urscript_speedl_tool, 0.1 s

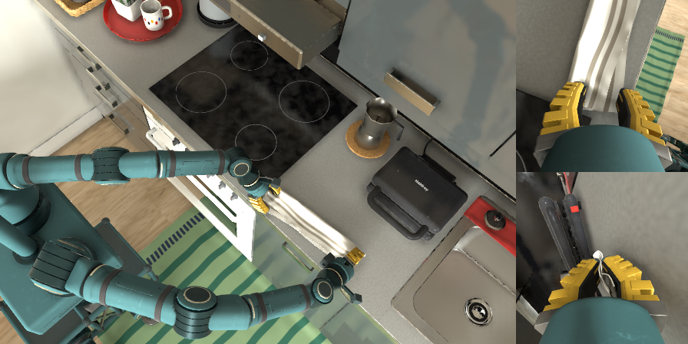R 329 1291 376, 68 38 63, -27 92 -27, 0. L 79 1305 560, 50 83 -22, -53 9 -85, 45. Camera 2226, 3 89 45, 100 -3 0

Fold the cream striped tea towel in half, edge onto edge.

speedl(in_tool([0.000, 0.000, 0.000, 0.00, 0.00, 0.00]), a=5) # right
rq_move(253) # right
speedl(in_tool([0.000, 0.000, 0.000, 0.05, -0.02, 0.03]), a=5) # left
rq_move(153) # left
